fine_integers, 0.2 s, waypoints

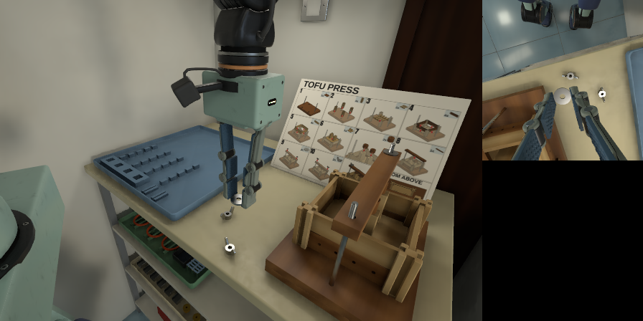R 351 46 159, -1 1 -100, -36 93 1, 27. Base. Camera 189 -236 382, 45 77 -46, 87 -50 2
35071,4590,15933,5709,-30844,-115,2667,0,0,0

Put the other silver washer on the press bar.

37563,870,18333,5804,-30876,-17,2065,15,-43,0
